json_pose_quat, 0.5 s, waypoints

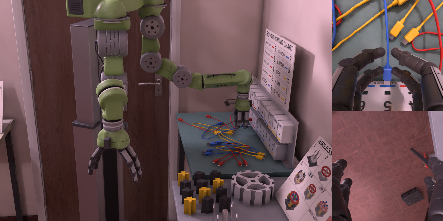R 297 -617 265, 0 0 -100, 100 7 0, 126, tips 18 -74 147, 18 74 147, -18 74 147, -18 -74 147. L 501 369 60, 0 0 -100, -42 91 0, 8, tips 19 12 147, 18 -12 147, -18 -14 147, -18 14 147. Base. Camera 847 -1629 918, -33 87 -37, 93 36 1
{"right": {"position": [0.297, -0.617, 0.265], "rotation": [0.001, -0.682, -0.732, 0.000], "gripper": 0.126, "thumb": [0.018, -0.074, 0.147], "index": [0.018, 0.074, 0.147], "middle": [-0.018, 0.074, 0.147], "ring": [-0.018, -0.074, 0.147]}, "left": {"position": [0.501, 0.369, 0.060], "rotation": [0.002, -0.217, 0.976, 0.001], "gripper": 0.008, "thumb": [0.019, 0.012, 0.147], "index": [0.018, -0.012, 0.147], "middle": [-0.018, -0.014, 0.147], "ring": [-0.018, 0.014, 0.147]}, "base": [0.000, 0.000, 0.000]}

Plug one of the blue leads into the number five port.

{"left": {"position": [0.511, 0.374, 0.054], "rotation": [0.002, -0.221, 0.975, 0.001], "middle": [-0.018, -0.003, 0.143], "ring": [-0.018, 0.003, 0.143]}}
